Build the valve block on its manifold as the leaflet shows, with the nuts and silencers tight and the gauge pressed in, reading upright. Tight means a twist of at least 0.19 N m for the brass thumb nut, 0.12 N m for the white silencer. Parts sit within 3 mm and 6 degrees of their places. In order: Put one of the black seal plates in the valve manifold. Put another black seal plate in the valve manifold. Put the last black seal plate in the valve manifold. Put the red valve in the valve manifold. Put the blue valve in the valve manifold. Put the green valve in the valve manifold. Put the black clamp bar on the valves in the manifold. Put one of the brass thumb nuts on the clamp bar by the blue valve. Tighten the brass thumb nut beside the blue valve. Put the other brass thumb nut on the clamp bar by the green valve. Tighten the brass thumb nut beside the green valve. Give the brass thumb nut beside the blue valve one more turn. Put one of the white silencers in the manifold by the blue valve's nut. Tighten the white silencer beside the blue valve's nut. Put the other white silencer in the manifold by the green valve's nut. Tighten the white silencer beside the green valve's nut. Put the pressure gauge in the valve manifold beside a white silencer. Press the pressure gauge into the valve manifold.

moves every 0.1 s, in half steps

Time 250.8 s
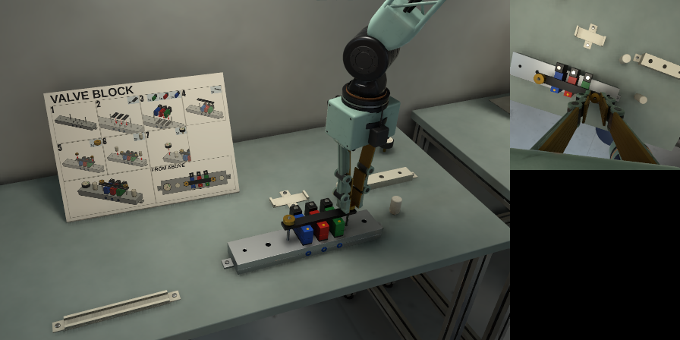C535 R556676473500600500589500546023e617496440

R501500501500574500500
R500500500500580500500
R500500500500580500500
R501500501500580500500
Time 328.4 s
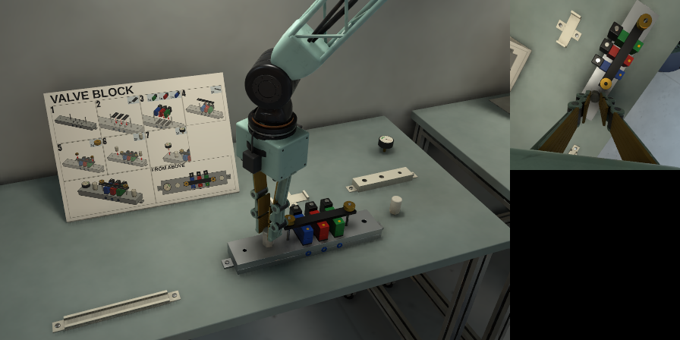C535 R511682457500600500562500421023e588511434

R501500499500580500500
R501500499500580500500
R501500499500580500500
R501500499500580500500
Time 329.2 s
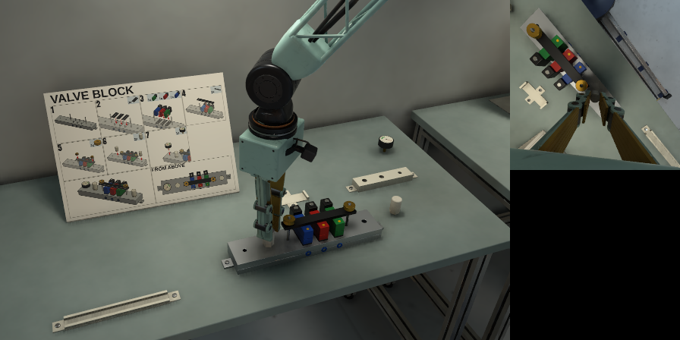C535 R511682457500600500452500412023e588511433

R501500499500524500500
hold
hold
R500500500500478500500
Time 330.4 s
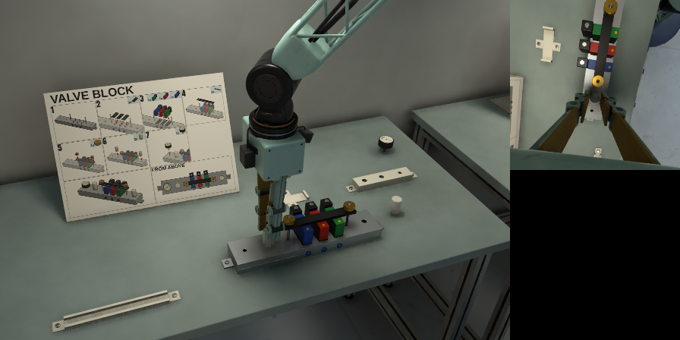C535 R511682457500600500543500410029e588511434

R500500500500420500500
R500500500500420500500
R500502500500420500500
R500502500500420500500
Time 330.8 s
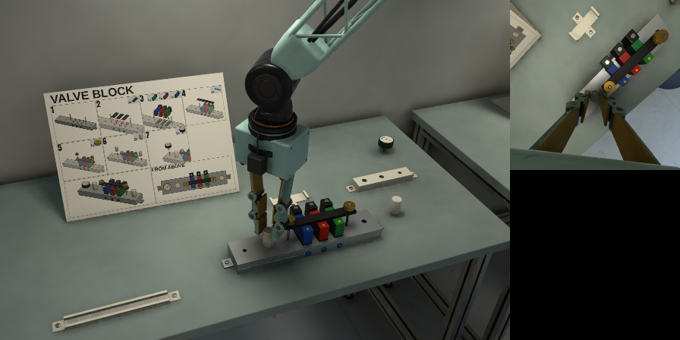C535 R511682457500600499587500451029e588512434

R500500500500436500500
R500498500500468500500
hold
hold
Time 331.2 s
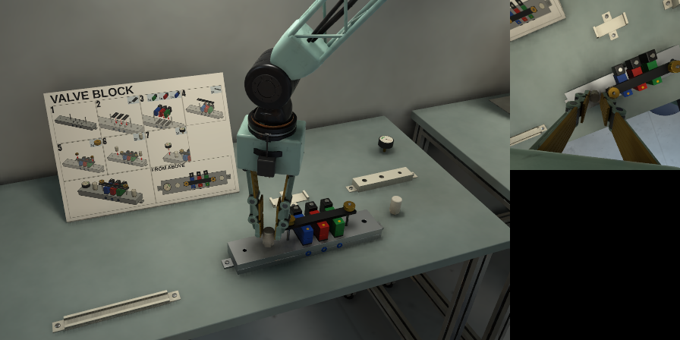C535 R511682457500600499598500479029e588512434

R500500500500502500471
hold
hold
hold
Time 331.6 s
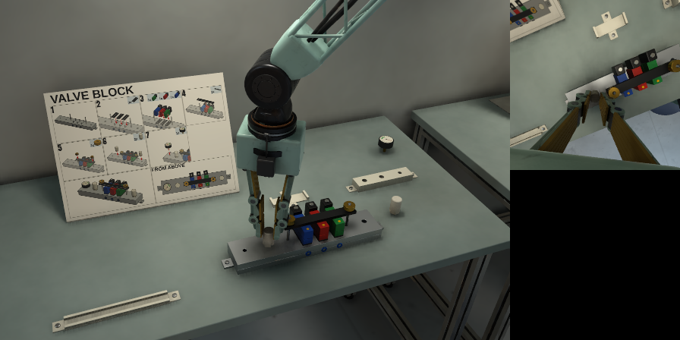C535 R511682457500600500598500479024e588512434

hold
hold
R501500501500514500500
R501500501500548500500
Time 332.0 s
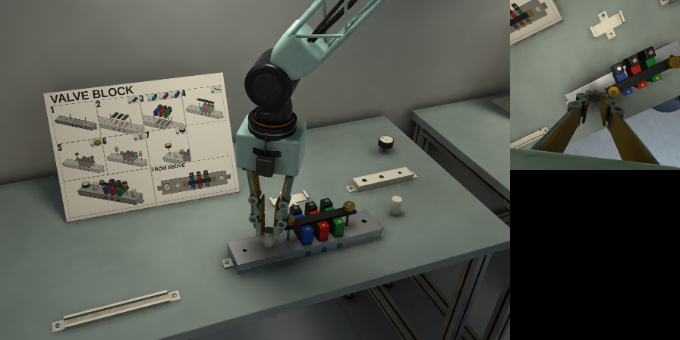C535 R511682457500600499597500475023e588511434

R501500501500572500500
R500500500500580500500
R501500501500582500500
R503500500500582500500
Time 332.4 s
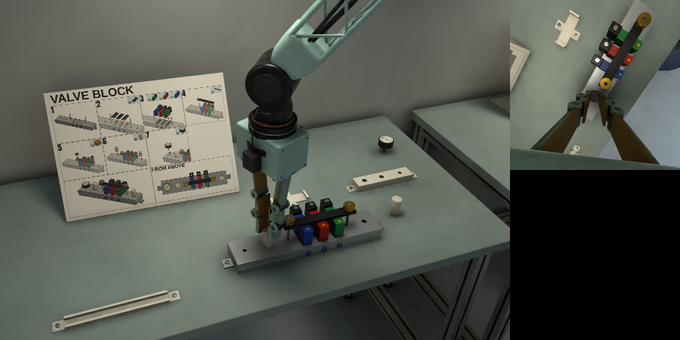C535 R511682457500600499560500420023e588511434

R503500500501580499500
R503500500501580499500
R503500500500580500500
R503500500500580500500
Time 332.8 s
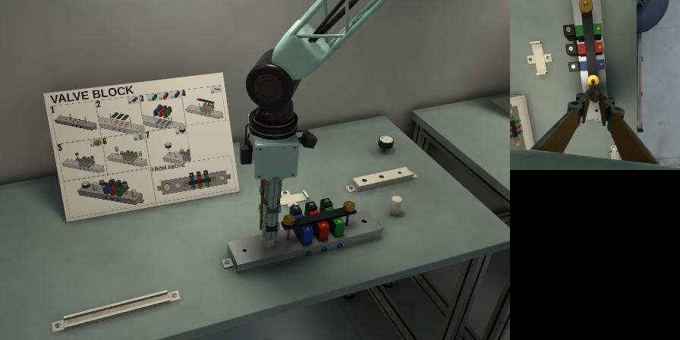C535 R511682457499600500503500400023e588511434

R503500500500580500500
R501500499499580499500
R501500499499580499500
R501500499499570499510
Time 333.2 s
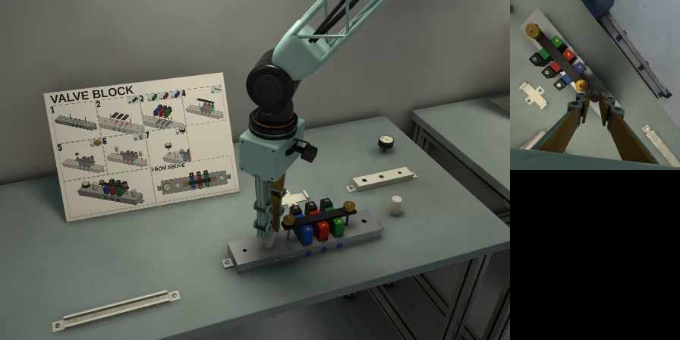C535 R511682457499600500446500416023e588511433

R501500499499540499505
hold
R500500500500502500500
R500500500500500500500
hold
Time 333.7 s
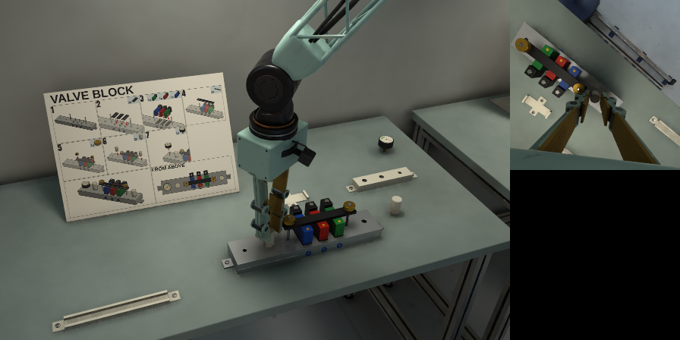C535 R511682457500600500437500423029e588511433

hold
R500500500500466500500
R500500500500430500500
R500500500500418500500
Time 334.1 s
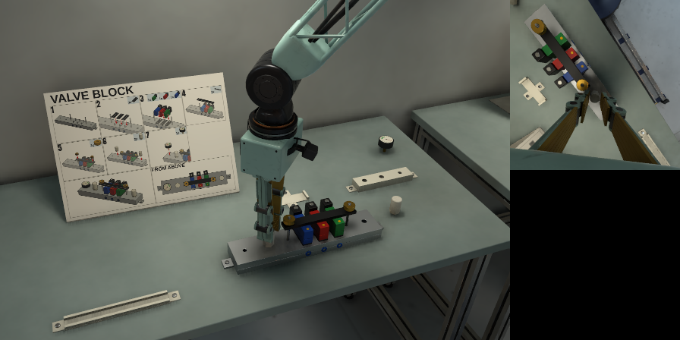C535 R511682457500600500459500409029e588511434

R500500500500420500500
R500500500500420500500
R500500500500420500500
R500500500500420500500
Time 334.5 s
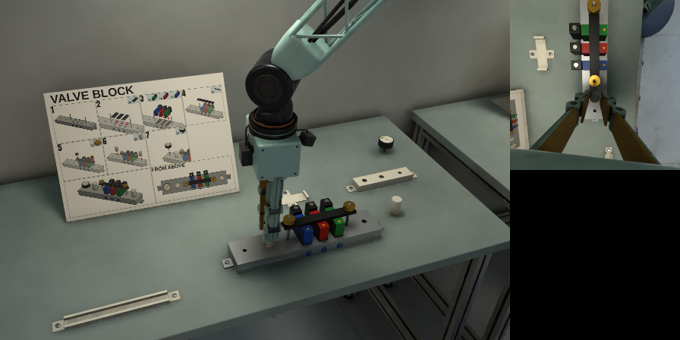C535 R511682457500600500527500404029e588511434

R500500500500420500500
R501500501500420500500
R501500501500420500500
R500500500500420500500
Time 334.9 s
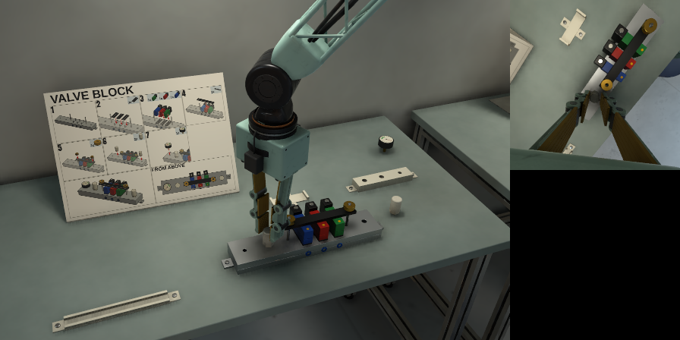C535 R511682457500600500578500437029e588511434

R499500499500420500500
R500500500500422500500
R500500500500448500500
hold
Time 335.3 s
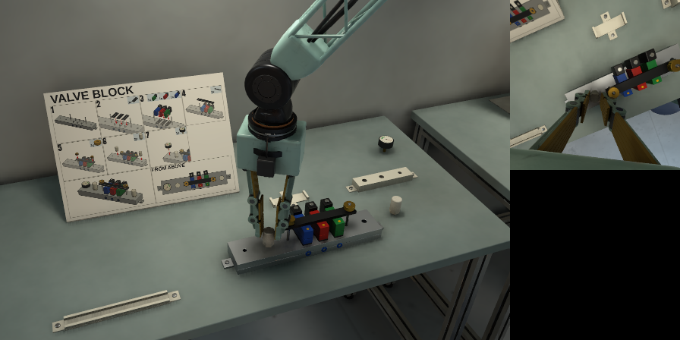C535 R511682457500600500598500479029e588512434

R500500500500498500500
R500500500500500500471
hold
hold
hold
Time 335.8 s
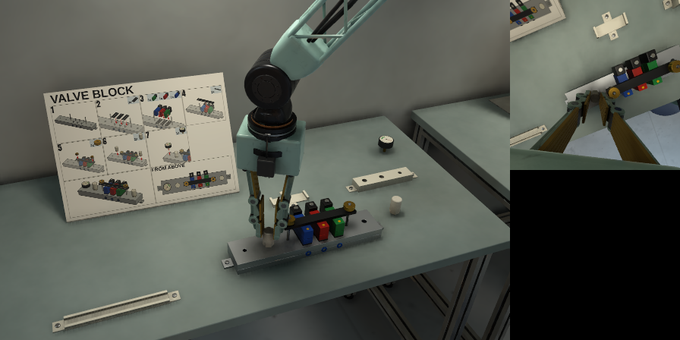C535 R511682457500600500598500479024e588512434

R501500501500502500500
R501500501500528500500
R500500500500562500500
R500500500500578500500
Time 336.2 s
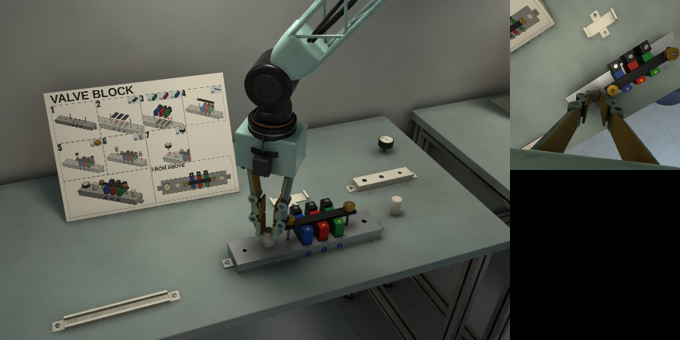C535 R511682457500600500590500457023e588512434

R500500500500580500500
R501500501500580500500
R503500500500580500500
R503500500500580500500
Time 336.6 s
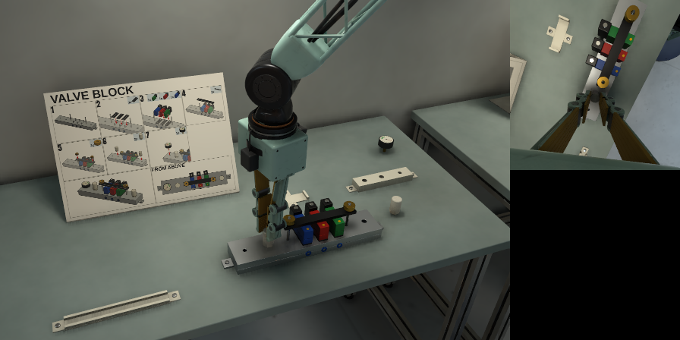C535 R511682457500600499549500413023e588511434

R501500499500580500500
R501500499500580500500
R501500499500580500500
R503500500500580500500
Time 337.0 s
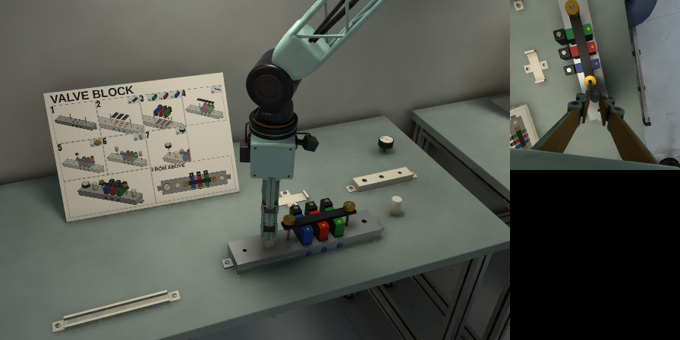C535 R511682457499600500489500401023e588511434

R501500499500580500500
R501500499499580499510
R501500499499558499505
R501500499500526500500
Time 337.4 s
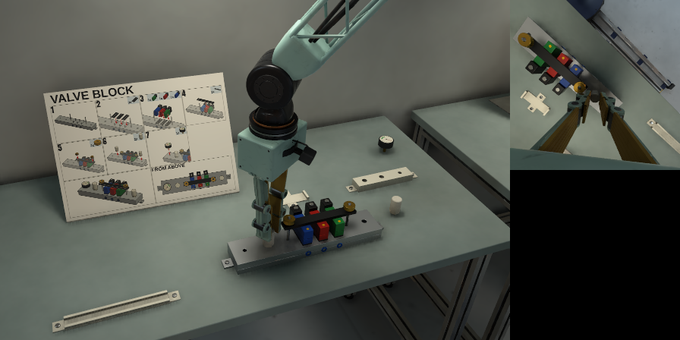C535 R511682457499600500441500419024e588511434

hold
hold
R499500501499476499500
R500500500499444499500
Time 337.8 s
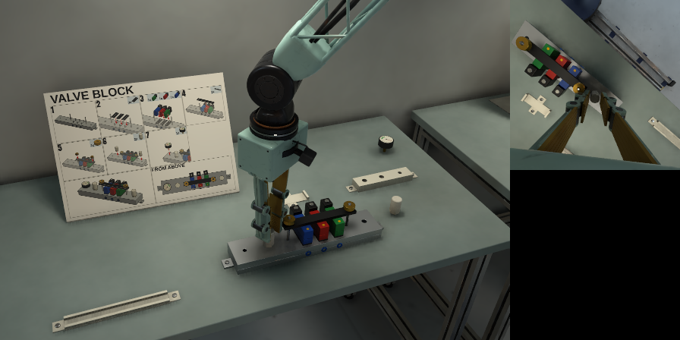C535 R511682457500600500442500419029e588511434

R500500500500424500500
R500500500500420500500
R500500500500420500500
R500500500500420500500
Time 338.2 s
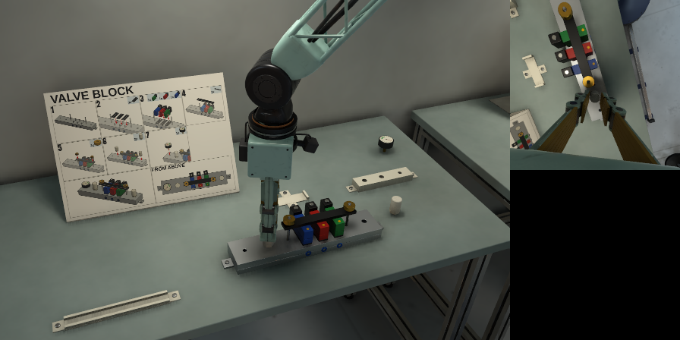C535 R511682457500600499497499400029e588512434

R500500500500420500500
R500500500500420500500
R500500500500420500500
R500500500501420501500
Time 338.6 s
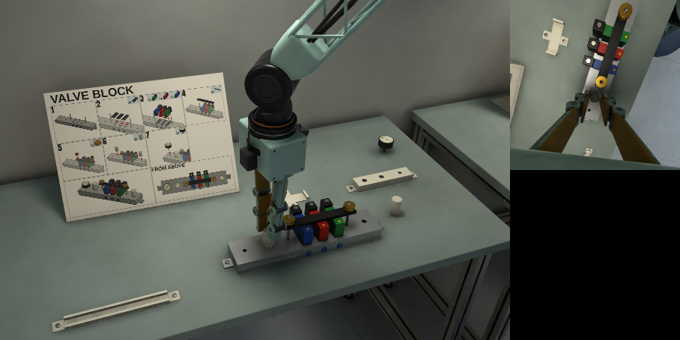C535 R511682457500600499556499417029e588512434

R500502500500420500500
R501500499500420500500
R500500500500420500500
R500500500500436500500
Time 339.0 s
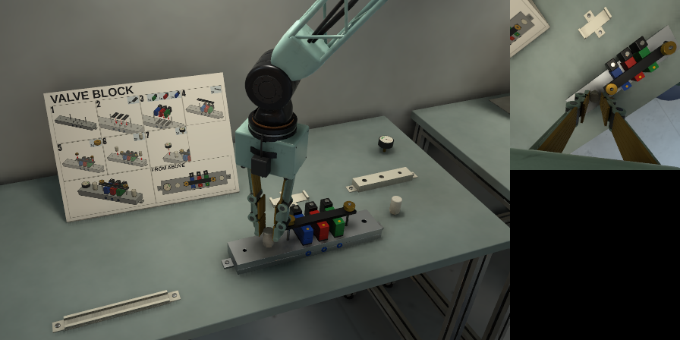C535 R511682457500600500594500465029e588512434

R499500501500468500500
hold
hold
R500500500500500500471
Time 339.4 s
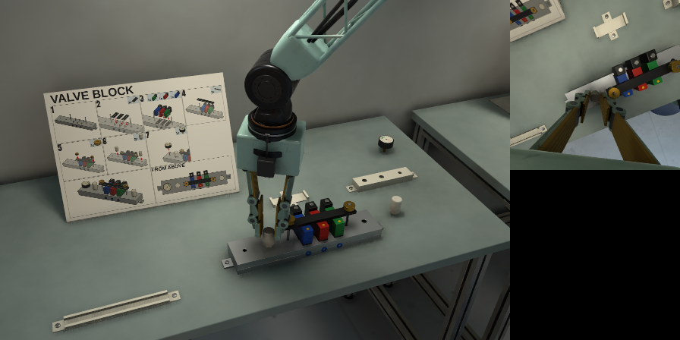C535 R511682457500600500598500479029e588512434

R501500499500500500500
hold
hold
hold
hold
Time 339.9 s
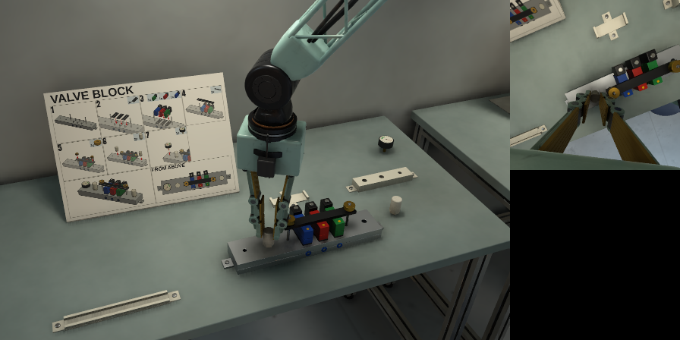C535 R511682457500600500598500479023e588512434

R500500500500516500500
R500500500500548500500
R500500500500572500500
R501500501500580500500
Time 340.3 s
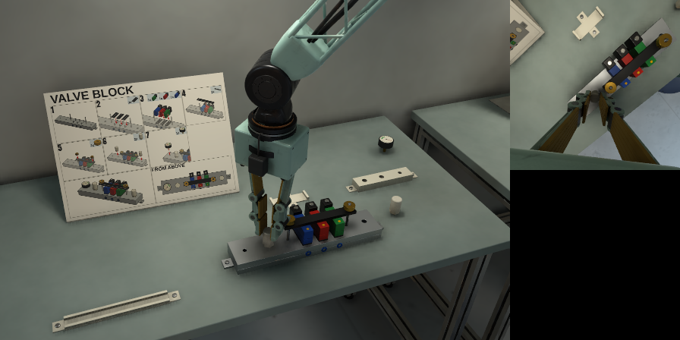C535 R511682457500600500586500449023e588512434

R501500501500580500500
R501500499500580500500
R501500499500580500500
R501500499500580500500
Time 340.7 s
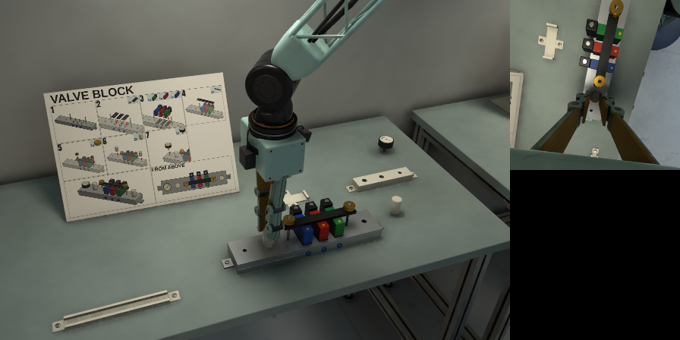C535 R511682457500600500540500409023e588511434

R503500500500580500500
R503500500500580500500
R501500499500580500500
R501500499500580500500
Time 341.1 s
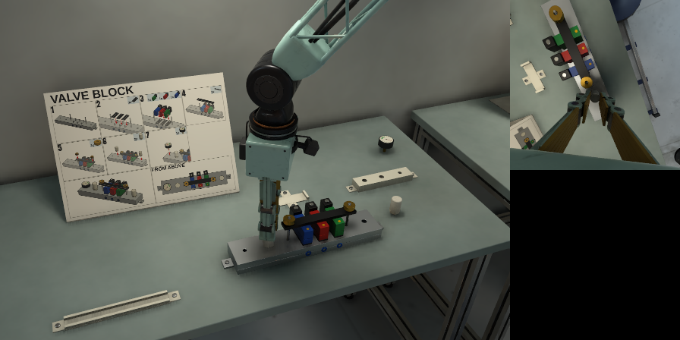C535 R511682457499600500480500402023e588511434

R501500499499580499500
R501500499499570499510
R501500499500538500505
R501500499500510500500
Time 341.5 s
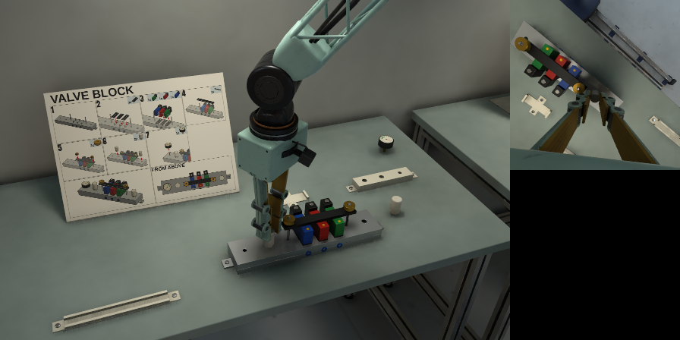C535 R511682457499600500436500423023e588511433

hold
hold
hold
hold
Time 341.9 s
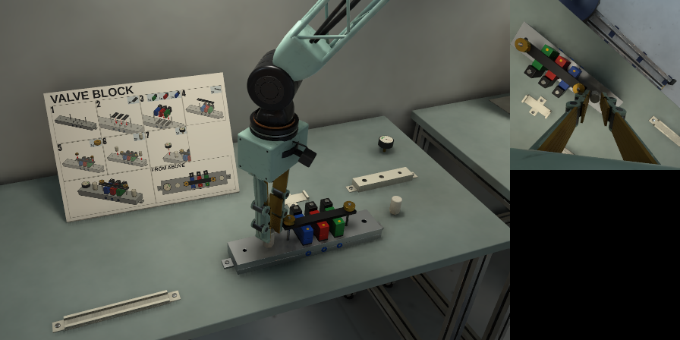C535 R511682457499600500437500423029e588511433

hold
hold
hold
R500500500500466500500
R500500500500432500500
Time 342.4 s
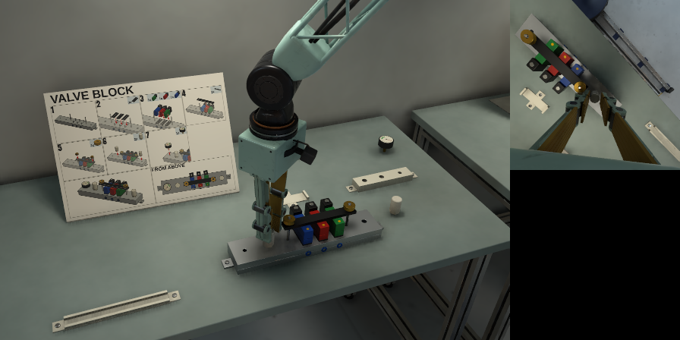C535 R511682457499600500445500416029e588511433

R500500500500420500500
R500500500500420500500
R500500500500420500500
R500500500500420500500
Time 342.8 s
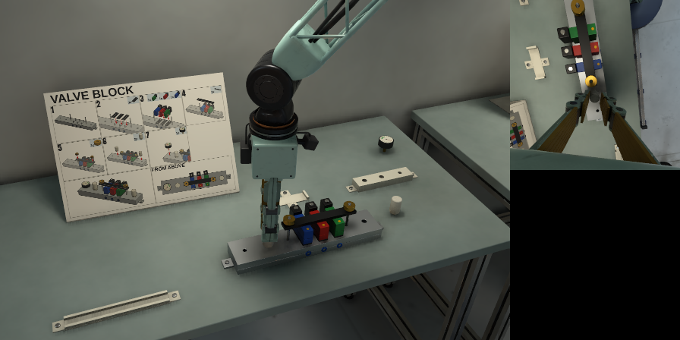C535 R511682457500600500511500401029e588511434

R500500500500418500500
R500500500500420500500
R501500501500420500500
R501500501500420500500
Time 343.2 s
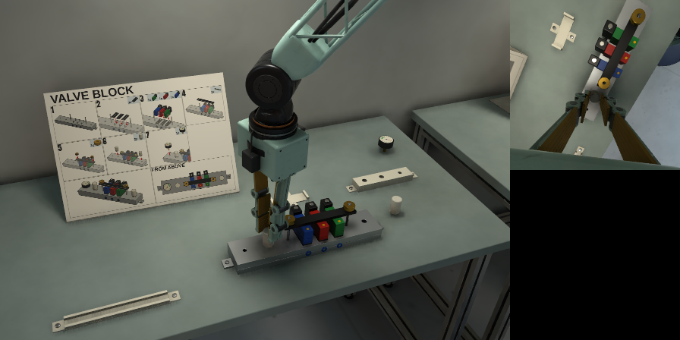C535 R511682457500600499567500426029e588511434

R500500500500420500500
R500500500500420500500
R500500500500422500500
R500500500501448501500
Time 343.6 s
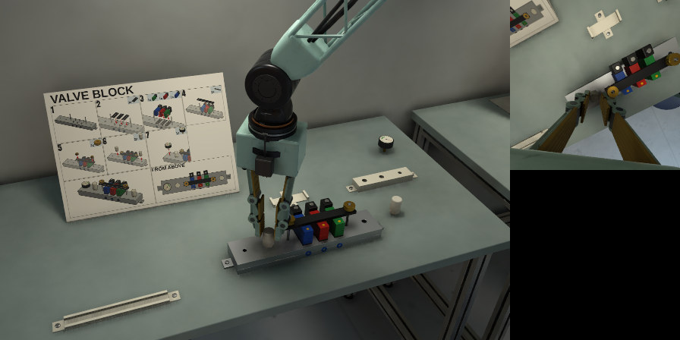C535 R511682457500600499597500476029e588512434

hold
R500500500500498500500
R500500500500500500471
hold
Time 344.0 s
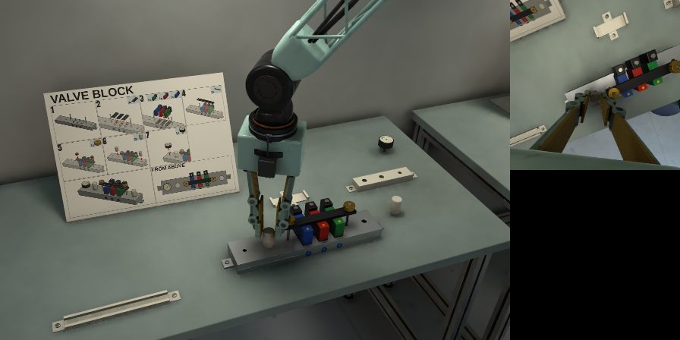C535 R511682457500600500598500479029e588511434

hold
R500500500
R500500500500504500500
R500500500499528499500
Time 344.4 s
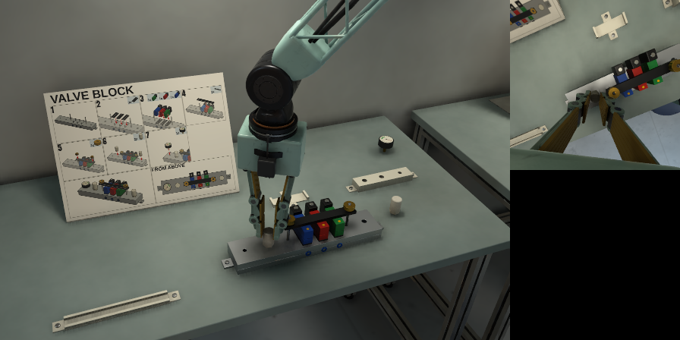C535 R511682457500600500597500476023e588511434

R500500500499560499500
R500500500500578500500
R500500500501580499500
R500500500500580500500
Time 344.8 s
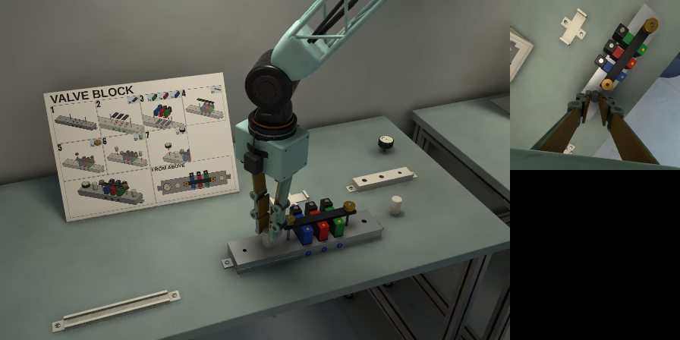C535 R511682457500600500573500432023e588512433

R501500499500580500500
R500500500500580500500
R501500499500580500500
R501500499500580500500
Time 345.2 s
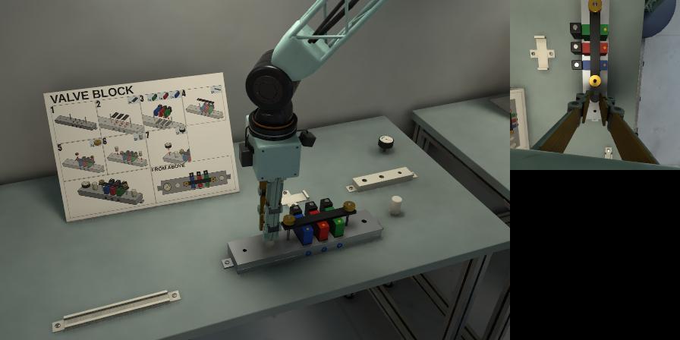C535 R511682457500600500512500401023e588511433

R501500499500580500500
R501500499500580500500
R501500499500580500500
R501500499500580500510
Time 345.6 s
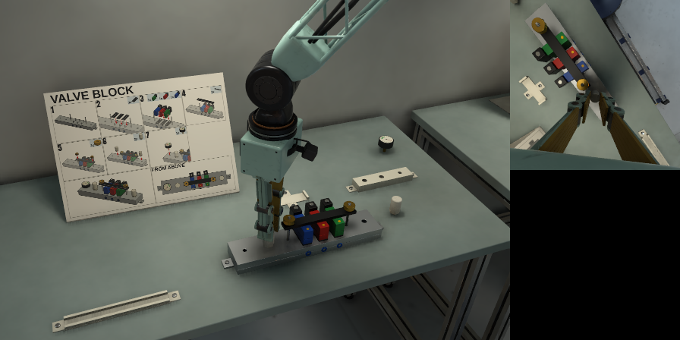C535 R511682457500600500453500412023e588511433

R501500499500560500505
hold
R500498500500504500500
hold
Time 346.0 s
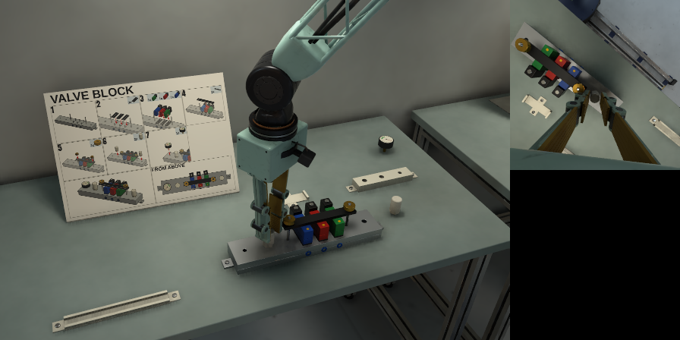C535 R511682457500600500436500423029e588511433

hold
hold
R500502500500478500500
R500502500500444500500
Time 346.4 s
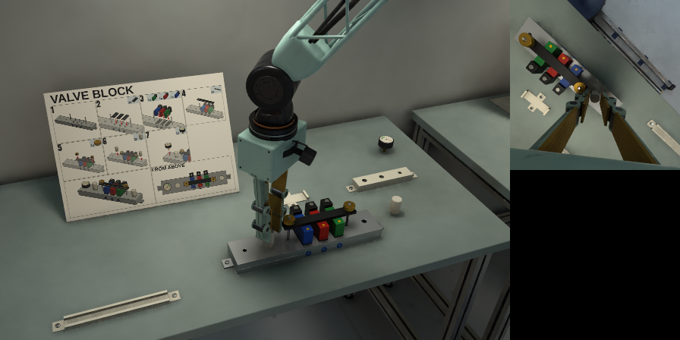C535 R511682457500600500442500419029e588511433

R500500500500424500500
R500498500500420500500
R500500500500420500500
R500502500499420499500
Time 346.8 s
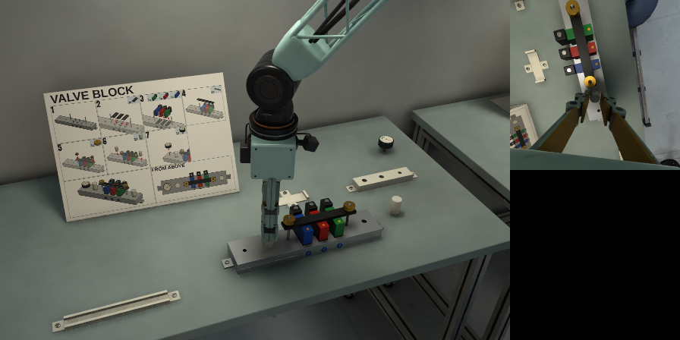C535 R511682457500600500498500400029e588511433

R500500500499420499500
R500500500500420500500
R500500500500420500500
R500500500500420500500
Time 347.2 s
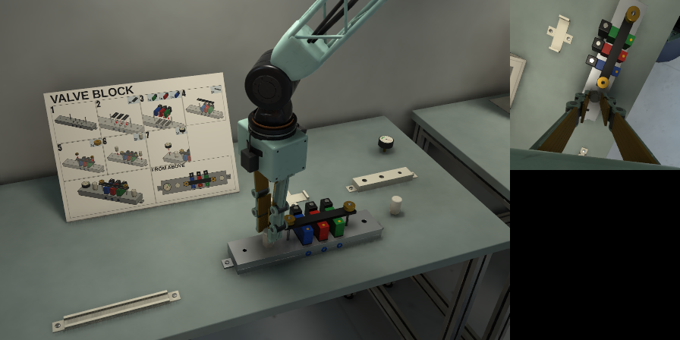C535 R511682457500600500556500417029e588512434

R500500500500420500500
R500500500500420500500
R500502500500420500500
R500500500500436500500
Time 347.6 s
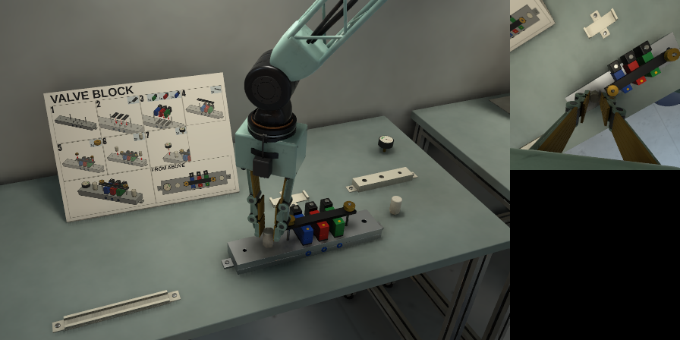C535 R511682457501600500594499465029e588512434

R500500500500468500500
R500500500
hold
R500500500500502500471
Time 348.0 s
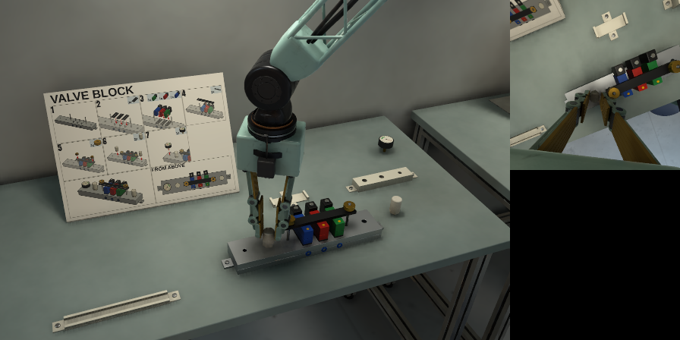C535 R511682457501600500598499479029e588512434

hold
hold
hold
hold
hold
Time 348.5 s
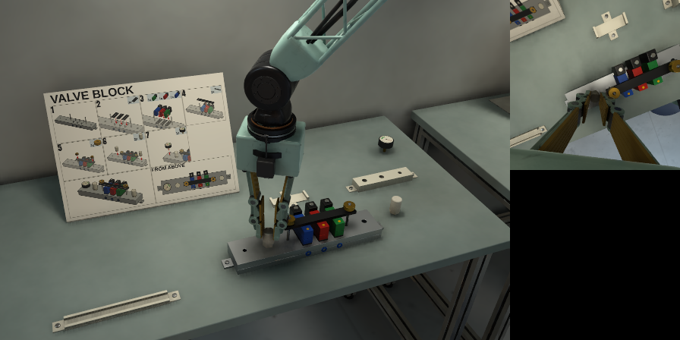C535 R511682457501600500598499479023e588512434

R500498500500516500500
R500498500500548500500
R500498500500572500500
R500498500500580500500
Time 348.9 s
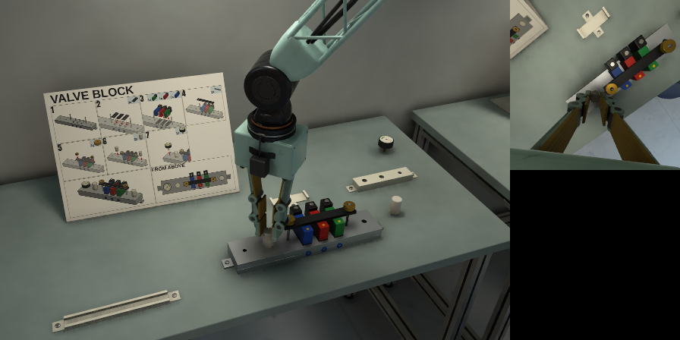C535 R511683457501600500586499449023e588512434

R501498499500580500500
R501498499500580500500
R501498499500580500500
R503498500500580500500
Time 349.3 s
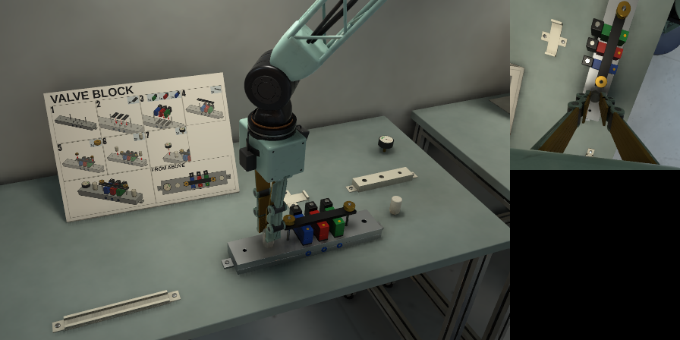C535 R511683457500600500540500408023e588512434

R503498500500580500500
R501498499500580500500
R501498499500580500500
R501498499500578500500
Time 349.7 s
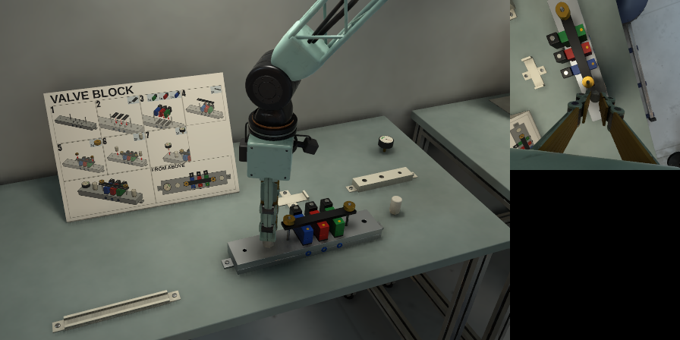C535 R511683457500600500480500402023e588512434

R501498499500580500500
R501498499500570500510
R501498499500538500505
hold
